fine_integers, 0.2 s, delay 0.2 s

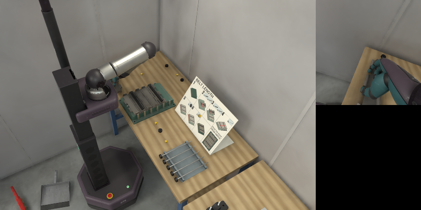R 252 354 21, -31 3 -95, 11 99 0, 30, tips 15 16 124, 15 78 125, 6 43 74, -10 40 66, -21 39 60. Base. Camera -182 -1120 1488, 32 57 -75, 87 -49 1
25239,35357,2099,-1531,-28195,-251,3027,1492,1565,12422,1487,7848,12511,634,4337,7404,-1004,4026,6559,-2110,3925,5951,0,0,0

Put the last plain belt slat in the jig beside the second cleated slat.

25500,35317,1298,-1532,-28219,-261,654,1523,2164,12442,1487,7230,12523,635,4356,7382,-1008,4027,6573,-2081,3927,5953,2,-2,-2
